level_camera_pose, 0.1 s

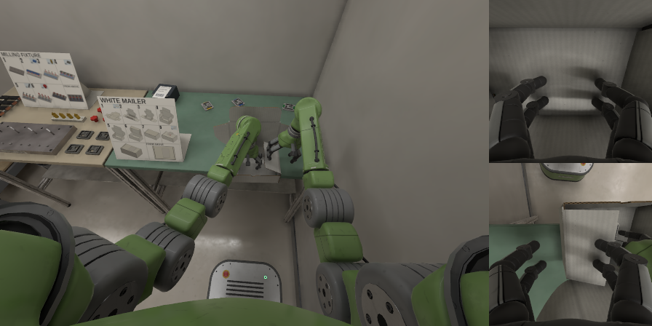R 155 631 462, -20 98 1, -98 -20 2, 84, tips 19 -55 146, 18 45 147, -18 45 147, -18 -50 147. L 16 730 485, 1 100 1, -100 1 4, 73, tips 18 44 146, 18 -45 147, -18 -45 147, -18 44 146. Base. Head 4 56. Camera 1608, 0 83 56, 100 0 0
R539658365480598501402480502084t500500500i500500500m500500500r500500500 L504683371501600501400501504073t500500500i500500500m500500500r500500500 B500500500 E500500

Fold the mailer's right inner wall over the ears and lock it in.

R535666366477597500403477502073t500509500i500496500m500496500r500508500 L504686370500600500400500505074i500500502m500500499r500496501
